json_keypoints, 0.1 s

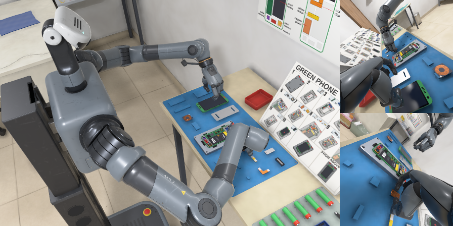R 578 -156 7, 23 0 -97, 16 99 4, 8, tips 17 29 108, 25 64 109, 6 43 74, -13 40 67. L 583 124 86, 0 0 -100, -11 99 0, 22, tips 17 -19 108, 26 -73 110, 6 -44 75, -13 -40 67. Base. Camera 71 -787 981, 23 69 -69, 91 -41 -11
{"right": {"points": [550.4, -156.2, 124.1, 576.1, -170.0, 6.8, 580.6, -141.9, 7.9], "thumb": [17.1, 28.7, 107.7], "index": [25.5, 64.0, 109.3], "middle": [5.6, 43.3, 74.2], "ring": [-13.1, 40.4, 66.6]}, "left": {"points": [582.8, 124.2, 206.1, 580.5, 145.4, 86.1, 585.3, 103.4, 86.0], "thumb": [17.0, -19.5, 107.8], "index": [26.3, -72.9, 109.5], "middle": [5.6, -43.6, 74.7], "ring": [-13.1, -40.5, 66.9]}, "base": [0.0, 0.0, 0.000]}

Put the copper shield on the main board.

{"right": {"points": [550.5, -156.1, 124.3, 576.3, -169.0, 7.1, 580.6, -142.6, 8.1], "thumb": [17.1, 31.2, 107.7], "index": [24.9, 61.5, 109.3], "middle": [5.6, 43.3, 74.3], "ring": [-13.2, 40.5, 66.0]}, "left": {"points": [582.9, 124.3, 206.3, 580.6, 145.7, 86.3, 585.4, 103.4, 86.3], "thumb": [16.9, -18.8, 107.9], "index": [26.1, -72.5, 109.5], "middle": [5.6, -43.5, 74.3], "ring": [-13.1, -40.4, 67.0]}}
